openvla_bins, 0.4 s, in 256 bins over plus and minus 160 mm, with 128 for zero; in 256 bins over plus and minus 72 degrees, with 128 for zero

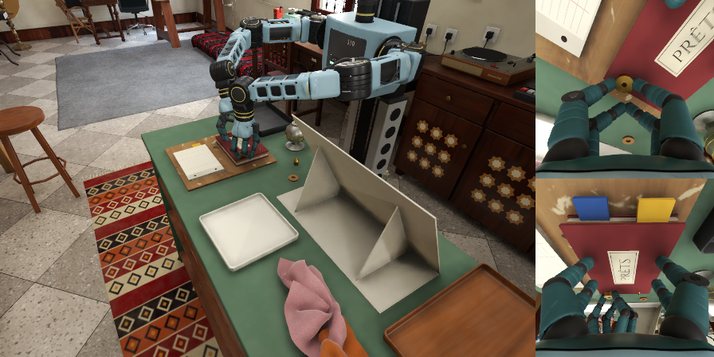R -110 -161 1112, 20 93 29, 87 -31 39, 80, tips 18 -48 131, 19 48 131, -19 48 131, -19 -48 131. L -73 -81 1022, -1 79 62, 46 -55 70, 17, tips 18 16 131, 19 -17 131, -19 -4 127, -19 7 127. Base. Camera 621, 0 -78 -62

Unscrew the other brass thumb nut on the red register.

128 128 128 128 128 128 175 128 128 128 128 128 128 128 128 128 128 128 128 125 120 138 128 57 71 5 128 130 129 128 126 130 128 125 130 128 130 129 128 128 128
